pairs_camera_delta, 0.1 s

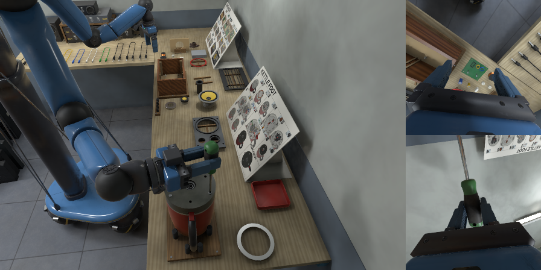R 21 52 601, 92 -22 31, -38 -65 66, 33. L -294 -512 1467, 0 71 70, -51 -61 61, 94. Base. Camera 841, 0 -71 -70

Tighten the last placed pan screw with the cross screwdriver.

R: position x=+0 y=+2 z=+3 rotation rx=+0.1 ry=-0.1 rz=+0.0 grip=-7 | L: position x=+0 y=+0 z=+0 | base forward=+0 left=+0 turn_left=+0.0
